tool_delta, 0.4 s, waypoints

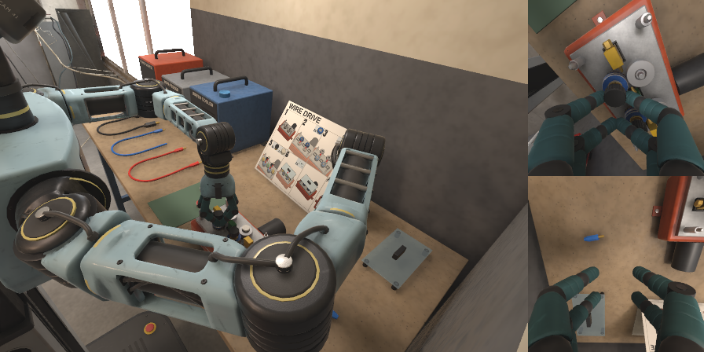R 182 455 414, -1 100 0, -67 -1 74, 40, tips 19 -28 131, 19 28 131, -19 28 131, -19 -28 131. L -87 512 511, 2 99 -14, 98 1 17, 18, tips 19 16 131, 19 -18 131, -19 -4 127, -19 6 127. Base. Camera 1456, 3 58 81, 100 -6 0

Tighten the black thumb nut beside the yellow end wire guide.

R500500500t500500500i500500500m500500500r500500500 L501492500506500547485t500480492i500529486m500516491r500483491 B500500500
